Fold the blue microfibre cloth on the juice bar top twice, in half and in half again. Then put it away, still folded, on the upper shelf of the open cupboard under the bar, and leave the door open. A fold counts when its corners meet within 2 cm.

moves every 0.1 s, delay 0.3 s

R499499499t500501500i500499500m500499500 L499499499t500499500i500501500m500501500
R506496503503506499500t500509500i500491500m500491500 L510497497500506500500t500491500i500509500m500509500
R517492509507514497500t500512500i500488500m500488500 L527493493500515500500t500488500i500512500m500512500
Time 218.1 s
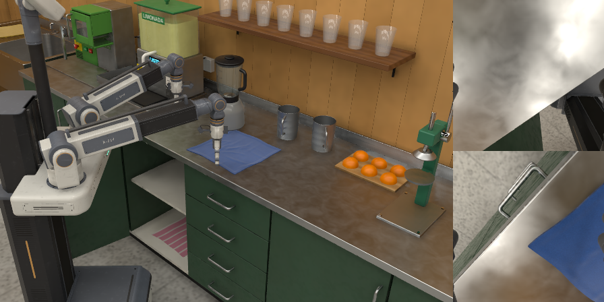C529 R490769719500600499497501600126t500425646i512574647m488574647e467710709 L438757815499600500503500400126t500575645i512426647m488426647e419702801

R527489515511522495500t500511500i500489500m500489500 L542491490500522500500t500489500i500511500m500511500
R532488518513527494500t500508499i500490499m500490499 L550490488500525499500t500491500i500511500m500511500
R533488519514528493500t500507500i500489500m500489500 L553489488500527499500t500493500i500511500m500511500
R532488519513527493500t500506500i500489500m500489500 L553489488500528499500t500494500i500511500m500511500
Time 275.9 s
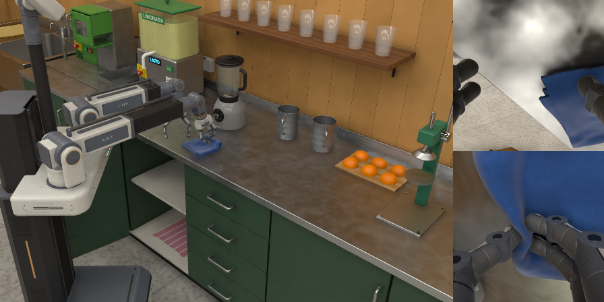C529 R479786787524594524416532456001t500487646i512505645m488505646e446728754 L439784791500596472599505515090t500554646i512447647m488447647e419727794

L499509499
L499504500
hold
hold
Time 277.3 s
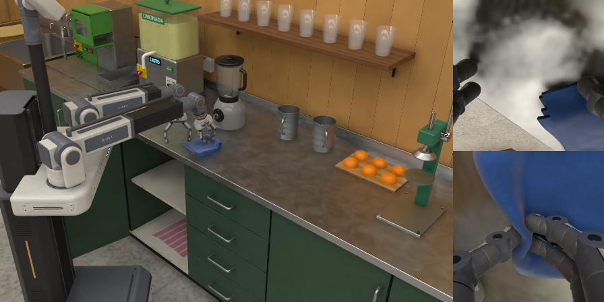C529 R479786787524594524416532456001t500487646i512505645m488505646e446728754 L438790793500596472599504515090t500554645i512447647m488447647e418731796

L496500509500501499500
L496500508
hold
hold
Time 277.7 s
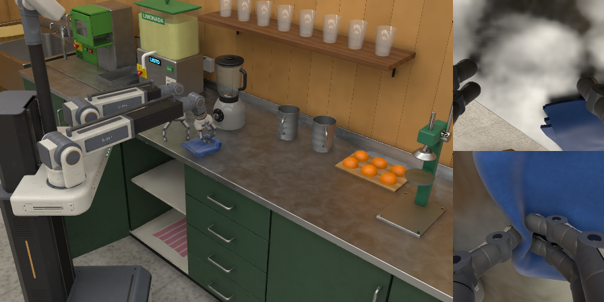C529 R479786787524594524416532456001t500487646i512505645m488505646e446728754 L437790798500596472599505515090t500554645i512446646m488447647e417731800

hold
R496487495499500501500 L497488502t500491500i500509500m500507500
R492474490497500503500 L495477505t500488500i500513500m500511500
R490465486496500504500 L497474506495497498500i500512500m500511500
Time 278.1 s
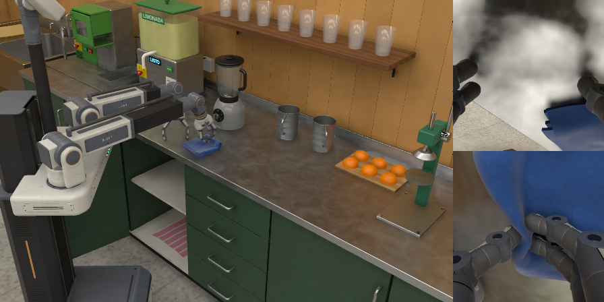C529 R479786787524594524416532456001t500487646i512505645m488505646e446728754 L436790799500596472599504515090t500554646i512447646m488447647e416731801

R489464484495500505500 L500478505490494496500t500493500i500512501m500511500
R489463485495500505500 L504482505484492494500t500496500i500512500m500511500
R489463485494501505500 L506485504480490492500t500496500i500512500m500512500
R489463485494501505500 L507486504478489491500t500493500i500505500m500511500
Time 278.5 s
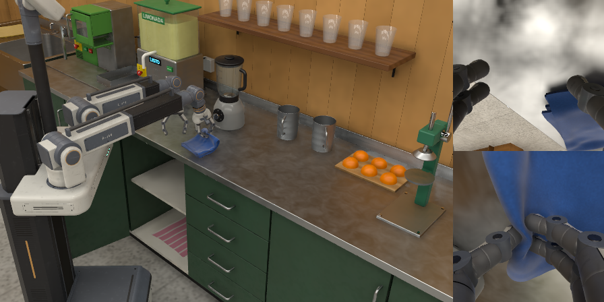C529 R475774782519596519415525454001t500487645i512505645m488505646e445716753 L435781802504594465598503519067t500543646i512460647m488458647e414725807

R489463485495500506500 L507487504478489491500t500489500i500505500m500506500
R489463484495500506500 L507487504480489492500t500496499i500504499m500503499
R489465484494500506500 L507489503482490493500t500488497i500512497m500510497
R490467485494500505500 L505491501485492494500t500498500i500501500m500501500
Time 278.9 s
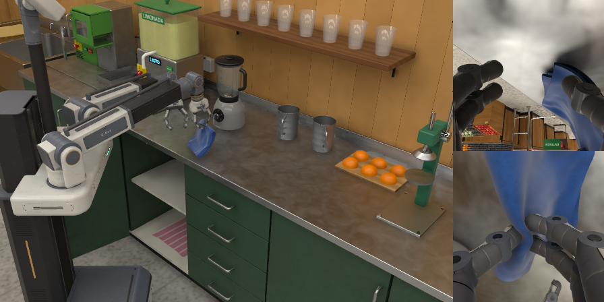C529 R470759776511599511413515453001t500487645i512505645m488505647e445702751 L439775803522578441594499533049t500536646i512469647m488470647e409728820

R491470486495500505500 L504493501489494495500t500491499i500504500m500506499
R493475488496500505500 L501496500494497497500t500500501i500495501m500496501
R495482491496500504500 L500497499498499499500i500497501
R497490495
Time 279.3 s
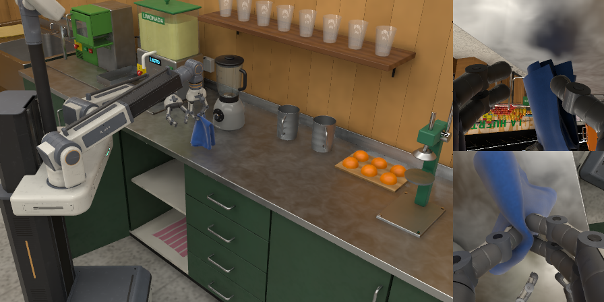C529 R467746771505600504412506453001t500487645i512505645m488505647e446693751 L442772804535562430590500544036t500529644i512476646m488475646e406732827

hold
hold
hold
hold
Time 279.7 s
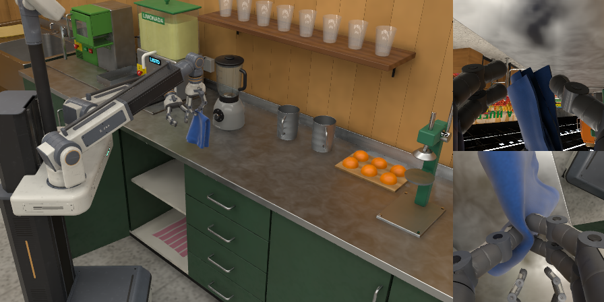C529 R465740768500600500412500453001t500487645i512505646m488505647e447686750 L442771804537559428589500545039t500528645i512472647m488472646e405734828

hold
hold
hold
hold
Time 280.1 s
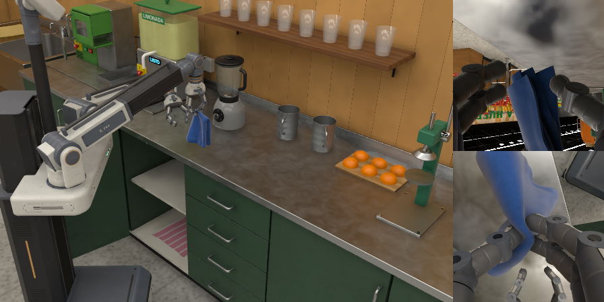C529 R465741768500600500412500452001t500487645i512505646m488506647e447686751 L442771804537559428589500545039t500528645i512472647m488472646e405733828

hold
hold
L508501499t500496500i500505500m500505500
L517503499
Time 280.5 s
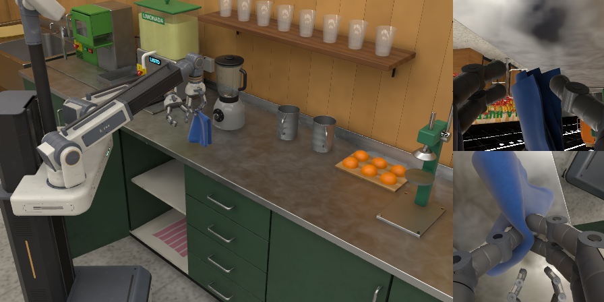C529 R465741768500600500412500452001t500487645i512505646m488506647e447686751 L442771804537559428589500545039t500528645i512472647m488472646e405733828

L521504499
L521503499t500496499i500504499m500503499
L519502499t500499500i500501500m500501500
L515502499t500496499i500504499m500504499
